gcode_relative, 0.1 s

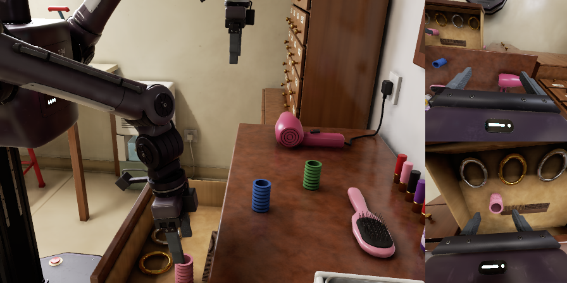R 491 -251 729, 18 0 -98, -1 100 0, 71. L 556 152 1032, 0 0 -100, 0 100 0, 110. Camera 623 -855 1195, -11 92 -38, 99 13 1

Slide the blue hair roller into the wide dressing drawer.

T1 G91 G1 X-0.2 Y0.3 Z10.9 A0.4 B-0.8 C2.1 S70.9
